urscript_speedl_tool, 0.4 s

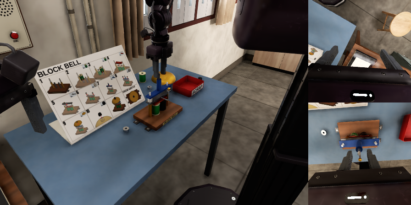R 23 347 741, 1 100 0, 63 -1 78, 37. L -220 225 205, 0 100 0, -29 0 -96, 110. Base. Camera 1382, 0 56 83, 100 0 0

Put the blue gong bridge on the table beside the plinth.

speedl(in_tool([0.001, 0.001, 0.029, 0.01, 0.01, 0.05]), a=5) # right
rq_move(168) # right
speedl(in_tool([0.001, 0.000, 0.000, 0.00, 0.00, 0.00]), a=5) # left
rq_move(0) # left
set_base([0.000, 0.000, 0.000])
